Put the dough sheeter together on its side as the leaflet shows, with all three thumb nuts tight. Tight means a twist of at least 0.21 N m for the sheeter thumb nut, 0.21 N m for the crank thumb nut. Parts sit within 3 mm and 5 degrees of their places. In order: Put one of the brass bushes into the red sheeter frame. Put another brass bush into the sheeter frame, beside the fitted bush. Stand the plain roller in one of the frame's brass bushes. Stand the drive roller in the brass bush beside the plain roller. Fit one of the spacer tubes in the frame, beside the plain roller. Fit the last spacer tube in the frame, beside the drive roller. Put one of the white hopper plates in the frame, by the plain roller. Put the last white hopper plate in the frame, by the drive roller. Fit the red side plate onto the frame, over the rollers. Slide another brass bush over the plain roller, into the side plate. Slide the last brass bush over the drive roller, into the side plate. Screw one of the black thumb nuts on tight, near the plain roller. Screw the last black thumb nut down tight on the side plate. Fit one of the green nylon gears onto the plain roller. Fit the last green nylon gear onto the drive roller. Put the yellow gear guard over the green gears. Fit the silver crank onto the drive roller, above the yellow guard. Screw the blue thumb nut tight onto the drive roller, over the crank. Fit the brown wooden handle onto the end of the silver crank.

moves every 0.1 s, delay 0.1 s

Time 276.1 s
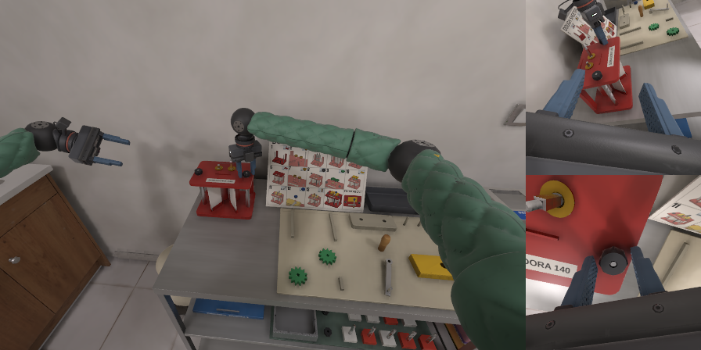C536 R481627427500600501587499549041e595576370 L387591406595530509490555417065e317573275

R502498499500446500500
R502499499500445499500e492496503
R501498499500445499500
R501498499500445500500
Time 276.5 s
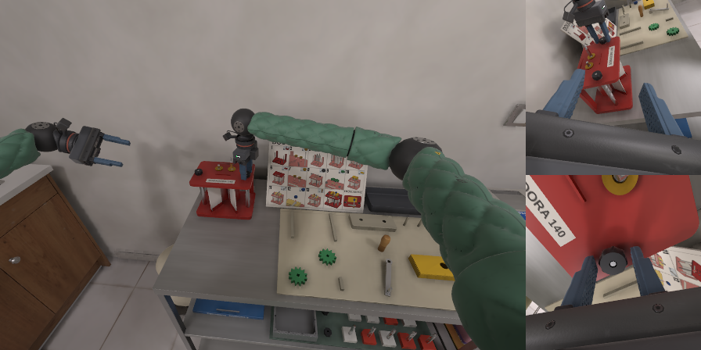C536 R481628427500600501527499596041e596573370 L387591406595530509490555417065e317574274

R501499498500445500500e494497502
R502499499501445500500
R501498499501445500500
R502498499500445499500e491498503
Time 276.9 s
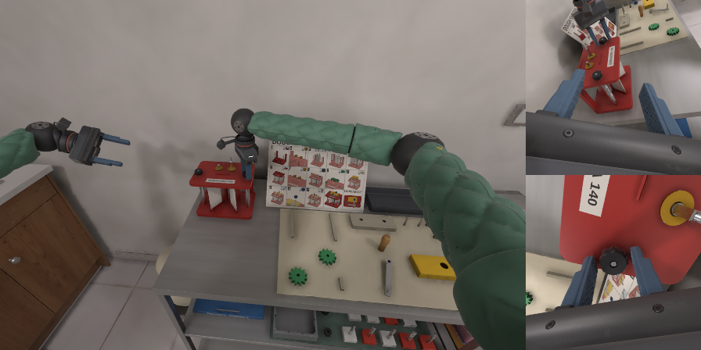C536 R481628426500600501451499587041e596571370 L387591406595530509490555417065e317573274

R501498499500445499500
R501498499500444500500e491498503
R501499499500445500500
R502498499500444500500e491498503
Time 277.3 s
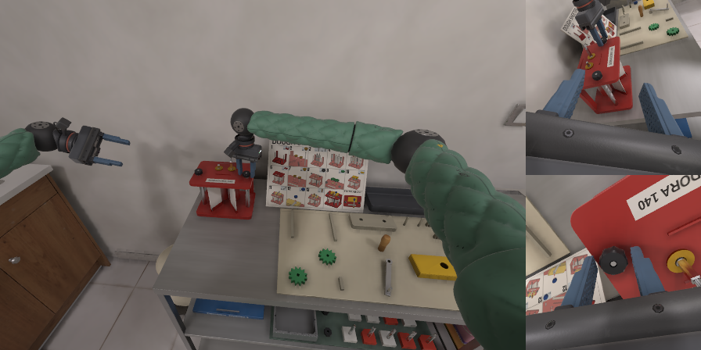C536 R481628426500600501403500526041e596569370 L387591406595530509490555417065e317573274

R502499499500445500500
R501498499501446500500
R501499499501448500500e491499503
R501498499500467500500
